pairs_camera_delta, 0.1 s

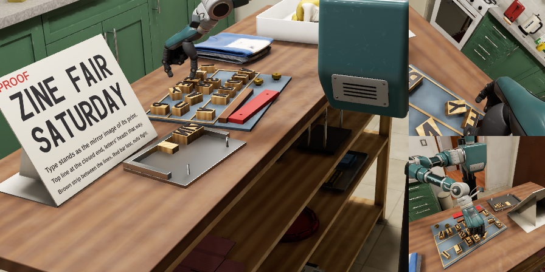R -62 -167 1813, 5 91 41, -93 -11 36, 30, tips 15 15 125, 15 78 125, 7 43 74, -10 40 66, -21 39 60. Base. Camera 664, -5 -91 -41

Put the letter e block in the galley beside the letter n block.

position x=+0 y=+10 z=+6 rotation rx=+0.1 ry=+0.0 rz=+0.1 grip=-1 thumb thumb_x=+0 thumb_y=+0 thumb_z=+0 index index_x=+0 index_y=+0 index_z=+0 middle middle_x=+0 middle_y=+0 middle_z=+0 ring ring_x=+0 ring_y=+0 ring_z=+0 little little_x=+0 little_y=+0 little_z=+0 | base forward=+0 left=+0 turn_left=+0.0
